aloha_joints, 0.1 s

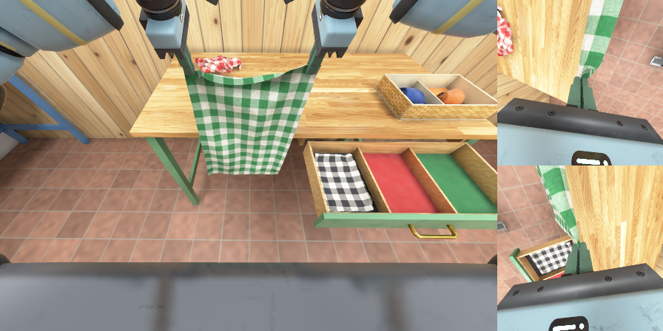R joints 136 29 -84 85 -94 93 -34, 618 -148 1062, 34 0 -94, 94 0 34, 2. L joints 129 27 -74 85 -101 100 -34, 618 142 1060, 34 0 -94, -94 0 -34, 2. Torso joints 358. Base. Head 0 55. Camera 203 0 1248, 57 0 -82, 0 -100 0
[2.255, 0.466, -1.288, 1.476, -1.766, 1.742, -0.598, 0.02, 2.380, 0.501, -1.474, 1.479, -1.641, 1.624, -0.600, 0.02, 0.358, 0.000, 0.000, 0.000, 0.001, 0.960]

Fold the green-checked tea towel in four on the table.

[2.258, 0.468, -1.288, 1.448, -1.767, 1.740, -0.626, 0.00, 2.376, 0.501, -1.476, 1.454, -1.644, 1.619, -0.625, 0.00, 0.358, 0.000, 0.000, 0.000, 0.001, 0.960]
